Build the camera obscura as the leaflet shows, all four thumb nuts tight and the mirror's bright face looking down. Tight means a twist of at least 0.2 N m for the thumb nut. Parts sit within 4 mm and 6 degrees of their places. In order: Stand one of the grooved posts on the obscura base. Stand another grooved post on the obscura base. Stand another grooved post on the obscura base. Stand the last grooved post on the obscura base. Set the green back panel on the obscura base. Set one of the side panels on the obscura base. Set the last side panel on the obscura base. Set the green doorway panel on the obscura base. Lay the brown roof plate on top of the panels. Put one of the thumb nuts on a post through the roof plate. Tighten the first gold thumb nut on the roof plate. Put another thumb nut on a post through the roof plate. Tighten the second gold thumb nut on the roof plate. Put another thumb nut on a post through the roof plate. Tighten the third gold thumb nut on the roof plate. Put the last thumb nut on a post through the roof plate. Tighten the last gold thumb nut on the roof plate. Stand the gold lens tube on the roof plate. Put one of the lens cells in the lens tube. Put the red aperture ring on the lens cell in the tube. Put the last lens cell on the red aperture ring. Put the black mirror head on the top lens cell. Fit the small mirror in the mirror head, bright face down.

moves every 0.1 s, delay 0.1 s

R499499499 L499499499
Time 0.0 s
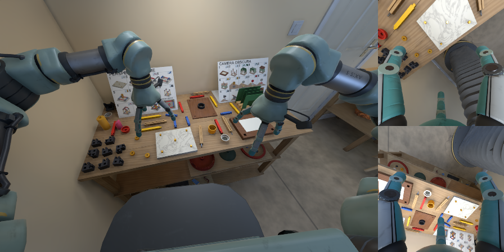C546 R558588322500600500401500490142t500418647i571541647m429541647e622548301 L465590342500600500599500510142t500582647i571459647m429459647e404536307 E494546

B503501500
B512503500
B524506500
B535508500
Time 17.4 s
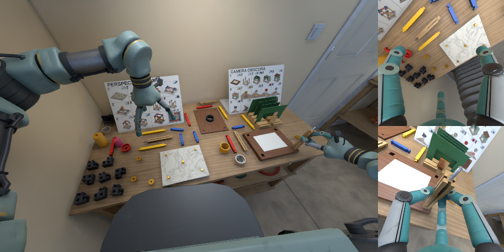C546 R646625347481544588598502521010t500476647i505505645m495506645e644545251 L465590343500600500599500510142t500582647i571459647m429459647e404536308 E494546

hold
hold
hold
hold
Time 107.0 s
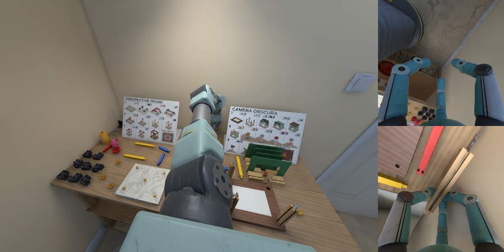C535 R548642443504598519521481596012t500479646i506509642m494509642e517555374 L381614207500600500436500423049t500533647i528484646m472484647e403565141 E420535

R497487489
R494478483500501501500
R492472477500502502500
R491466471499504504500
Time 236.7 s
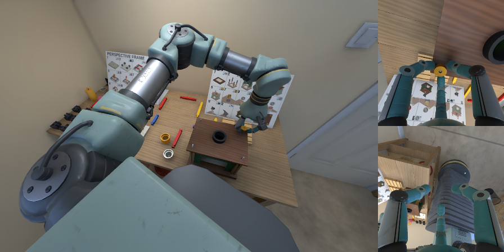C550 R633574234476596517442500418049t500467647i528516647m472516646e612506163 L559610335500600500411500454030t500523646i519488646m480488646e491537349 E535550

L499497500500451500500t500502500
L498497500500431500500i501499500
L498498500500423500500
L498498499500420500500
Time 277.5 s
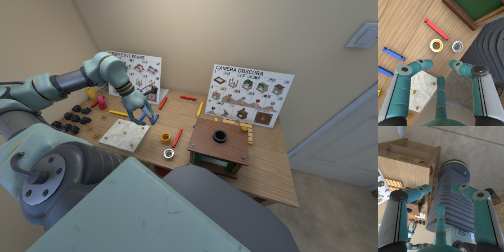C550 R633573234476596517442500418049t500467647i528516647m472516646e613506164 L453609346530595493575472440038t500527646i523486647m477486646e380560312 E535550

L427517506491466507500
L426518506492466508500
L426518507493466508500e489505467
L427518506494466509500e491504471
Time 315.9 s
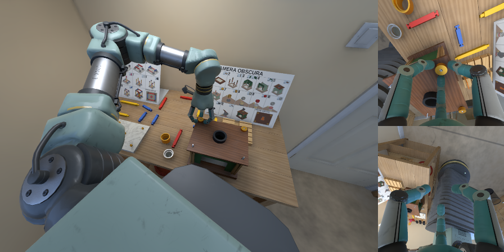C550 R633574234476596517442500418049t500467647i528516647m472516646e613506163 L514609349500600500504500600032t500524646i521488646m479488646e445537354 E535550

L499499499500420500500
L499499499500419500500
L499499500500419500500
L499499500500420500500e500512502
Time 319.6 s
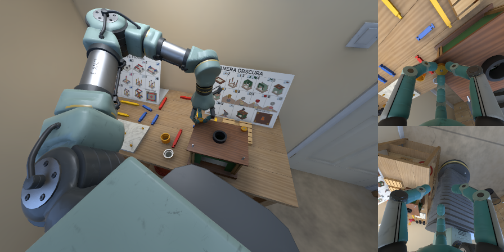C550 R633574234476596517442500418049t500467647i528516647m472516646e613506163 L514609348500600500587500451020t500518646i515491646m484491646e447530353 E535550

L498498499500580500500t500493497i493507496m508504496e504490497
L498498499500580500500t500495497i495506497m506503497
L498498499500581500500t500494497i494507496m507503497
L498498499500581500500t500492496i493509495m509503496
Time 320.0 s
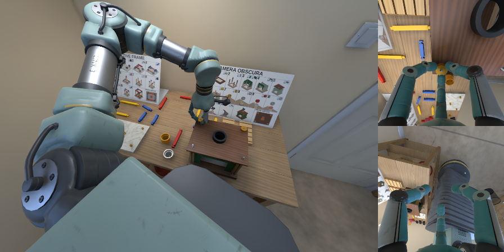C550 R633574234476596517442500418049t500467647i528516647m472516646e612506163 L514609348500600500516500401020t500519646i515490646m484492646e448527352 E535550

L497499499500581500500t500491496i492512494m510503495
L497499499500576500500i493513494m511502495
L498499500500556500500m512500496
Lt500494498i494513495m510497498
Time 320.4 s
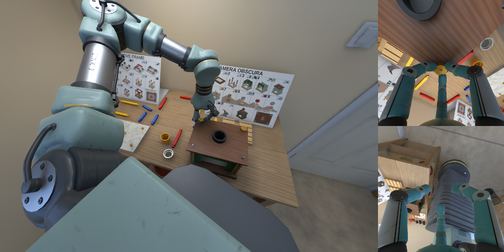C550 R633574234476596517442500418049t500467647i528516647m472516646e612506163 L514609349500600500434500425019t500517645i514489646m483495645e448525351 E535550

Lt500493497i494516494m512495497
L499499499500504500500i494517494
Lm513494496
Lm513493496
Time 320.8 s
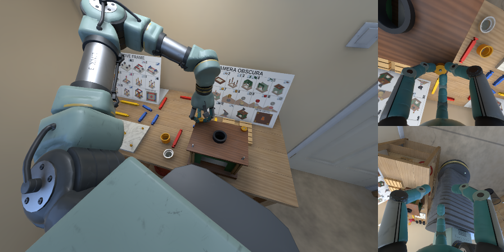C550 R633573234476596517442500418049t500467647i528516647m472516646e613506163 L514609349500600500416500445019t500517645i514488646m483496645e448525351 E535550

hold
Lt500497498i496506497m505499498
Lt500501500i499500500m500501500
Lt500502500i501500500m499499500
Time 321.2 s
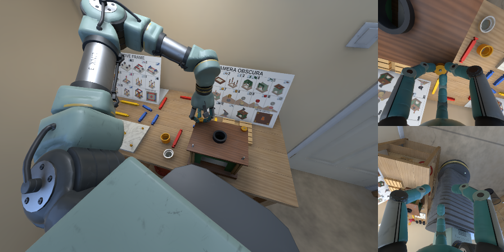C550 R633573234476596517442500418049t500467647i528516647m472516646e613506163 L514609348500600500416500446020t500517645i514487646m483496645e448525351 E535550

Lt500503500i503500500m498498500
Lt500503500i504500500m498497500
hold
Li502499500m499498500
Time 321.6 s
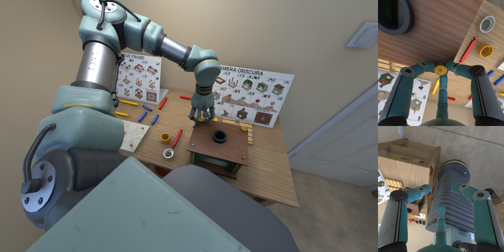C550 R633573234476596517442500418049t500467647i528516647m472516646e613506163 L514609348500600500416500446027t500521645i517486646m480494645e448525351 E535550

Li502499500m499498500
L498498500500490500500t500502501i503501500m499496501
L498498500500472500500m499496501
L499499500500455500500t500502501i502502500m500496501e501501501
L499499500500445500500t500502501m500497501
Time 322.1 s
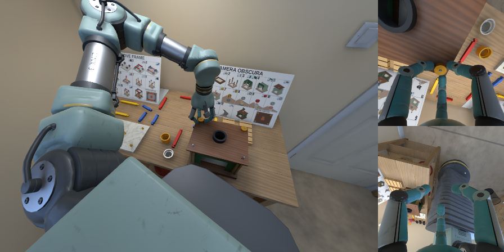C550 R633574234476596517442500418049t500467647i528516647m472516646e613506163 L514609348500600500421500439030t500523646i519486646m479491646e448525351 E535550

L499499499500452500500t500496500i497504500m504500500
L499499499500469500500m504501500
Lt500495500i496503500m504502500
Lt500496500i498501500m504502500
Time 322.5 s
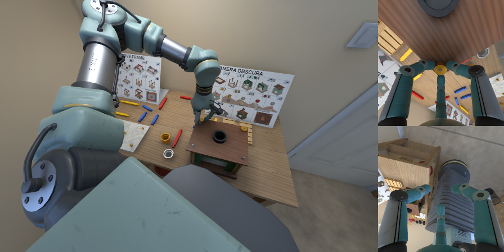C550 R633574234476596517442500418049t500467647i528516647m472516646e613506163 L514609348500600500463500407026t500521646i519489647m482489646e448526352 E535550

Lt500498500i499500500m502501500
Lt500496498i493504497m505503497
Lt500493496i488507494m510506494
Lt500490495i485509492m512508493
Li486508493m511507494
Lt500491496i486507493
L498498500500506500500
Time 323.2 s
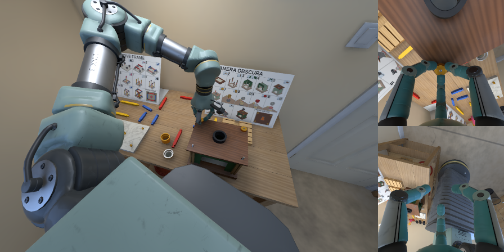C550 R633574234476596517442500418049t500467647i528516647m472516646e613506163 L514610348500600500466500406020t500517646i517492646m485491645e448526352 E535550

L498499500500518500500i487506493
L498499500500529500500
L498499500500536500500t500490495i485508492m514507493
L498498500500539500500t500488494i485511491m516507491
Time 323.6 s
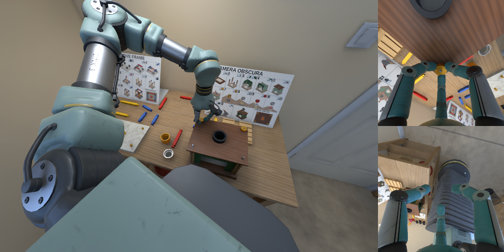C550 R633574234476596517442500418049t500467647i528516647m472516646e612506163 L514610348500600500453500412020t500517646i515490646m484492645e448526352 E535550

L498498500500540499500t500487493i484513490m519506490
L499498500500534499500t500492497i490512494m513501495
Lt500492497i490514493m515499495
L499498499500510500500t500490495i490517491m517498493
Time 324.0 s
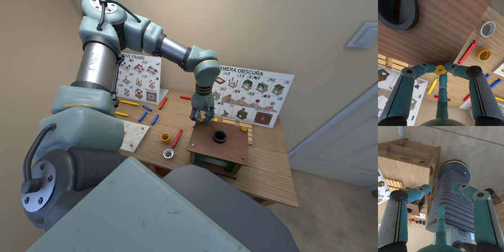C550 R633574234476596517442500418049t500467647i528516647m472516646e613506163 L514610348500600500421500439019t500516645i513487646m484496645e448525351 E535550

Lt500488494i488520490m519498492
Li488521489m521498491
Li488522489
L499498499t500491496i488514492m515502494
Lt500497499i497506498m505499498
Lt500501500i501500500m499499500
Lt500502500i502499500m498498500
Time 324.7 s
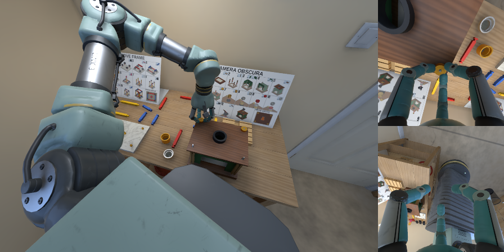C550 R633574234476596517442500418049t500467647i528516647m472516646e613506163 L514610348500600499416500446019t500517645i513486646m483497645e448525351 E535550

Lt500503500i503499500m498498500
Lt500504500i504499500m497497500
Lt500505500i506500500m497494500
Lt500504501i505502501m498493501
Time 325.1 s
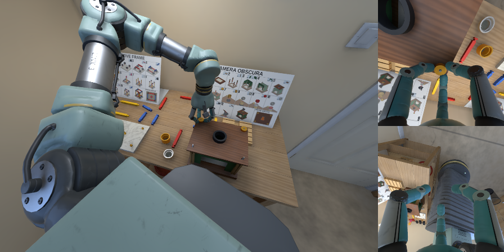C550 R633574234476596517442500418049t500467647i528516647m472516646e613506163 L514609348500600500416500446024t500519646i515485646m481496645e448525351 E535550

Lt500503501i504502501
Lt500502501m499497501
L499498500i501501500m499498501
L499493499t500501500i501501500
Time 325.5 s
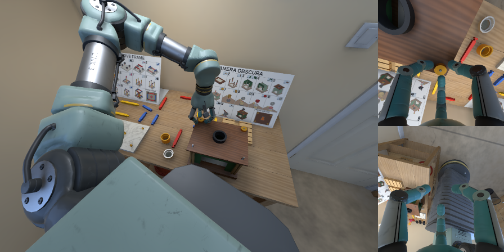C550 R633574234476596517442500418049t500467647i528516647m472516646e613506163 L514609348500600500416500446033t500524647i521486647m478489646e448525351 E535550

L499487499
L498478499
L498472500
L498472500
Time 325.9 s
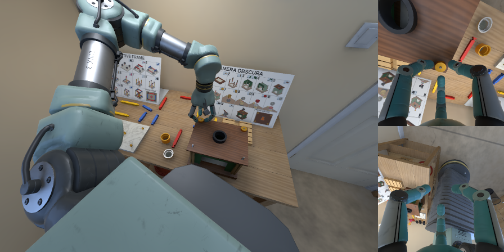C550 R633574234476596517442500418049t500467647i528516647m472516646e613506163 L514605348500600500416500446035t500525647i522487647m478488647e448523351 E535550

L499476500
L499485499
hold
hold
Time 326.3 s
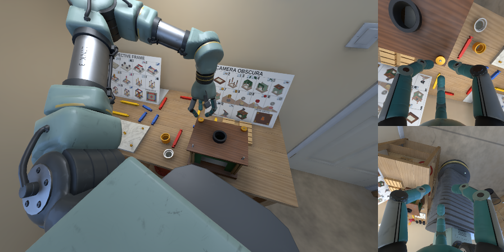C550 R633574234476596517442500418049t500467647i528516647m472516646e613506163 L514598349500600500416500446035t500525647i522487647m478488647e446519349 E535550

hold
hold
B497505500
B491514500
B484525501
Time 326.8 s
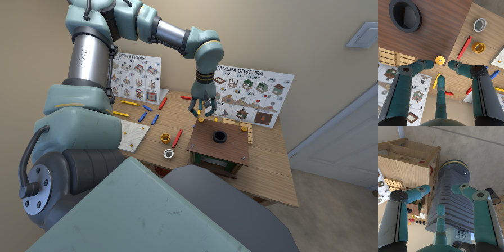C550 R633574234476596517442500418049t500467647i528516647m472516646e612506163 L514598348500600500416499446035t500525647i522487647m478488647e446519349 E535550

B478535502
B473544503
B469552503
B465556503
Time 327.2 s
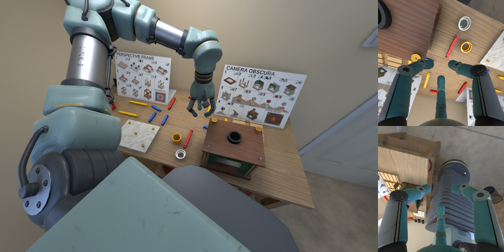C550 R632574234476596517443500418049t500467647i528516647m472516646e611505163 L513598349500600500416500446035t500525647i522487647m478488647e444519349 E535550

L500499500 B463559503
B463560503
B464559503
B466556503
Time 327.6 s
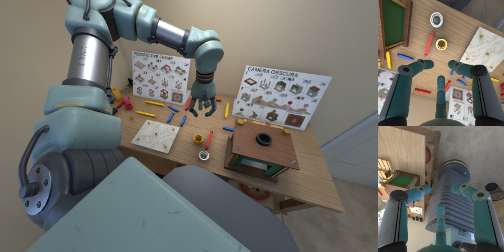C550 R633574234476596517442500418049t500467647i528516647m472516646e613506163 L514598348500600500416500446035t500525647i522487647m478488647e446519349 E535550

B468551503
B473544503
B478535502
B485525502
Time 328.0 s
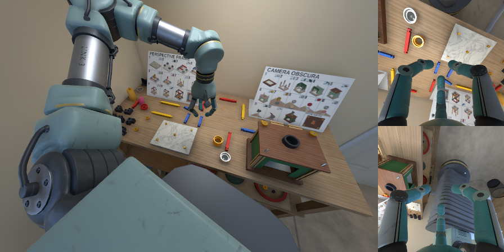C550 R634573234477596517442500418049t500467647i528516647m472516646e616506163 L515598349501600499416500446035t500525647i522487647m478488647e450519349 E535550

B491514501
hold
hold
hold
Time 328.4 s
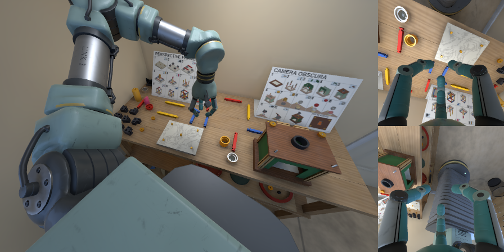C550 R634573234477596517442500418049t500467647i528516647m472516646e615506163 L515598349500600499416500446035t500525647i522487647m478488647e448519349 E535550

hold
hold
hold
hold
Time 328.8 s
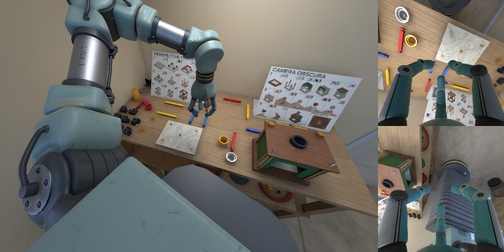C550 R633574234476596517442500418049t500467647i528516647m472516646e613506163 L514598348500600500416500446035t500525647i522487647m478488647e446519349 E535550

hold
hold
hold
hold
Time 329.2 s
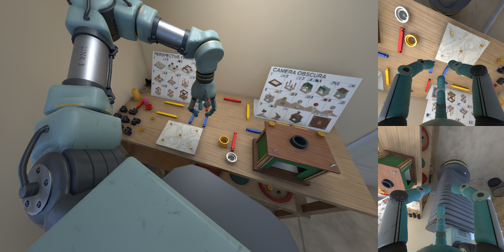C550 R633574234476596517442500418049t500467647i528516647m472516646e613506163 L514598349500600500416500446035t500525647i522487647m478488647e446519349 E535550

hold
L502497492500495500500
L505495486500489500500t500502500i502499500m499499500
L506496486500479500500
L503498492500469500500
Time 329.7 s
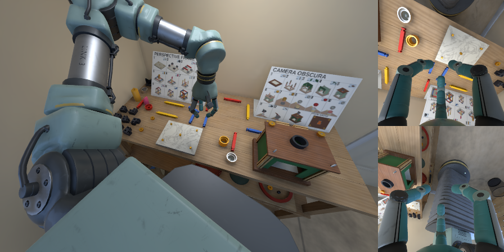C550 R633574234476596517442500418049t500467647i528516647m472516646e613506163 L515597346500600500419500441036t500526647i523487647m477487647e447518349 E535550

L498502501500463500500
L495504508499460501500
L491506513499459501500
L490507517500459501500
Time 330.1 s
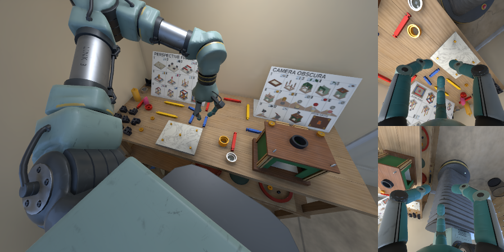C550 R633574234476596517442500418049t500467647i528516647m472516646e613506163 L515598346499600499449499414038t500527647i524486647m477487647e448519349 E535550

L488508518500459501500
L487509518500459501500
L486510519500458500500e491509502
L486510519501458500500
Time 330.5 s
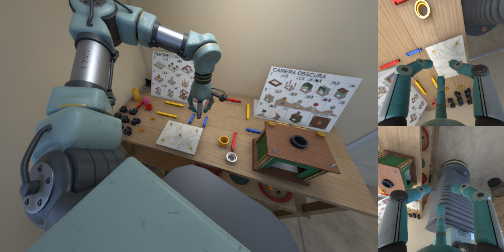C550 R633574234476596517442500418049t500467647i528516647m472516646e613506163 L512601352499600498493498400038t500527647i524486647m477487647e445522350 E535550

L485510520501459501500
L483510520501459501500
L481511520500459501500
L479512520500459501500
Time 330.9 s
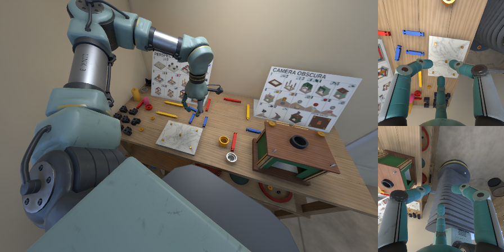C550 R633574234476596517442500418049t500467647i528516647m472516646e613506163 L507605359499600498539499408038t500527647i524486647m477487647e441525350 E535550

L478512519500459501500
L478512519501459501500e482519501
L477512519501459501500e482521501
L477512520501459501500
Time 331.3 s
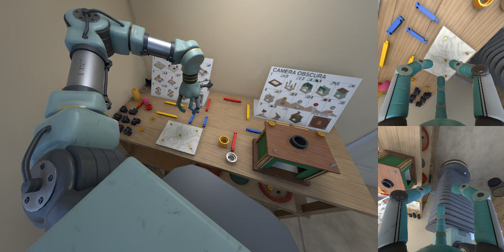C550 R633574234476596517442500418049t500467647i528516647m472516646e613506163 L501609365499600498576500435038t500527647i524486647m477487647e436530351 E535550

L476512520501459501500
L474513520501459501500
L473514519501459501500
L472515519501459501500
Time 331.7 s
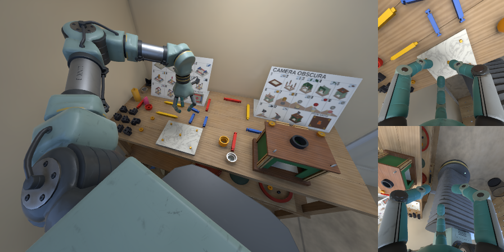C550 R633574234476596517442500418049t500467647i528516647m472516646e613506163 L494613371499600498595501470038t500527647i524486647m477487647e430536350 E535550

L471515518501459500500
L471515516501459500500
L469514515502459500500
L468514514501459501500
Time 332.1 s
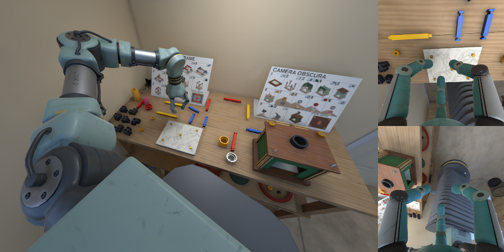C550 R633574234476596517442500418049t500467647i528516647m472516646e613506163 L485618377499600498599501516038t500527647i524486647m477487647e424541349 E535550

L467514513501459501500
L466515512501459501500
L465516511501459500500
L464517511501459500500e482509491
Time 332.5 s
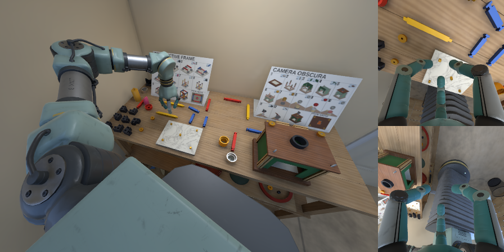C550 R633574234476596517442500418049t500467647i528516647m472516646e613506163 L473624382499600498578502563038t500527647i524486647m477487647e417545347 E535550

L463517510501459500500e484510492
L462516510501459500500
L462516509501459500500
L460518508501459500500
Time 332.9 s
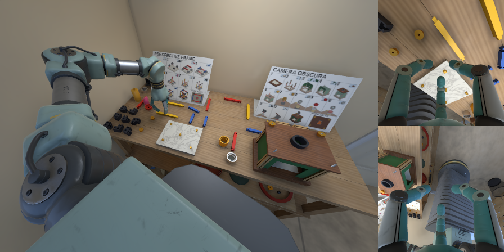C550 R633573234476596517442500418049t500467647i528516647m472516646e613506163 L462629386500600499541501591038t500527647i524486647m477487647e411549343 E535550

L459519507501459500500
L459520507501460500500
L463519504500467500500
L471517502500475500500
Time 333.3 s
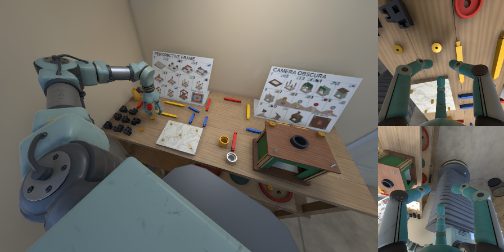C550 R633573234476596517442500418049t500467647i528516647m472516646e613506163 L449636388500600500497500600038t500527647i524486647m477487647e405553339 E535550

L481512500500485500500
L489507500
L495502500501497500500
hold
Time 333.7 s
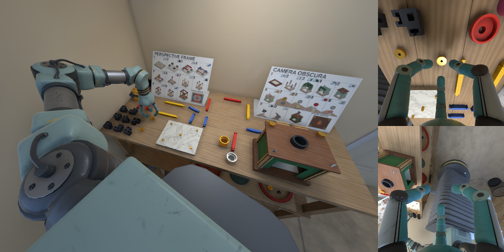C550 R633573234476596517442500418049t500467647i528516647m472516646e613506163 L443640389500600499479501598038t500527647i524486647m477487647e402555337 E535550

hold
hold
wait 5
L501506498
L502514498
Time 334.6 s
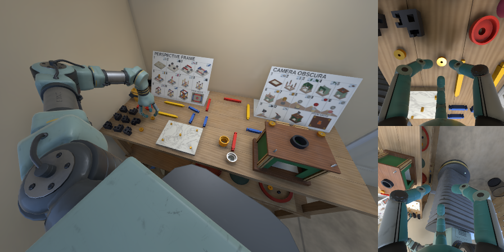C550 R633573234476596517442500418049t500467647i528516647m472516646e613506163 L442640389500600500479500598038t500527647i524486647m477487647e402555337 E535550

L502520498
L501521499
L500518500
L500514499
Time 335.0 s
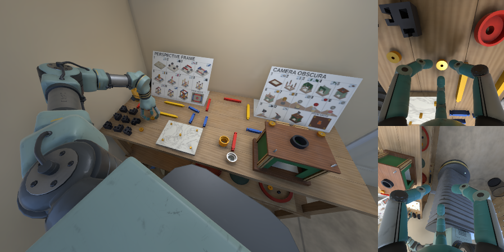C550 R633573234476596517442500418049t500467647i528516647m472516646e613506163 L443647389500600500479500598038t500527647i524486647m477487647e403557338 E535550

L500509499
L500505499
L500501500500500500500
hold
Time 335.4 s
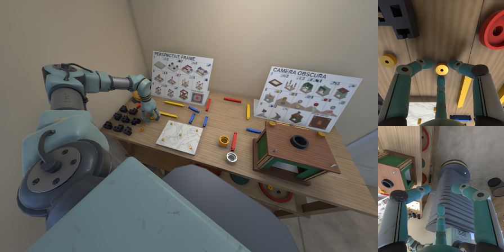C550 R633573234476596517442500418049t500467647i528516647m472516646e613506163 L443650389500600500479500598038t500527647i524486647m477487647e405558339 E535550

L500499499
Lt500496500i496502500m504502500
Lt500489500i490506500m509505500
Lt500497499i495503498m505503498
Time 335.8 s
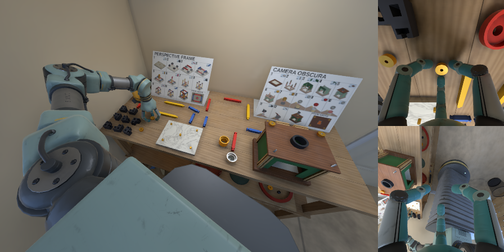C550 R633573234476596517442500418049t500467647i528516647m472516646e613506163 L443650389500600500479500598035t500525647i522487647m478488647e405558340 E535550

Lt500493497i490506496m510506496
Lt500491496i489507494m512507494
Lt500492498i492505497m508505497
hold
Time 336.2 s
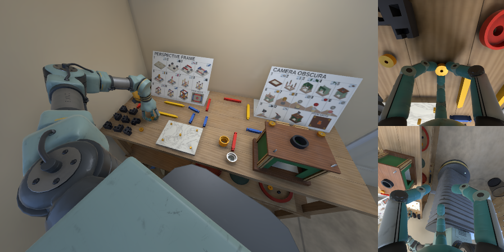C550 R633573234476596517442500418049t500467647i528516647m472516646e613506163 L443650389500600500479500598020t500520645i516491645m485491645e405558339 E535550

L500495499i492504497m507505497
L500491499
L500484499t500493497m508505496
L499478499i492505496
